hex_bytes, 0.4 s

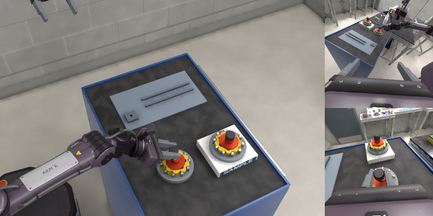R 46 965 627, 80 55 24, 28 0 -96, 29. L -344 786 1067, 50 54 -68, -67 -26 -70, 110. Base. Camera 1055, 1 77 64, 100 -1 0

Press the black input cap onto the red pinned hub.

7B78498718018127F9D888027FF805800800800000800800800
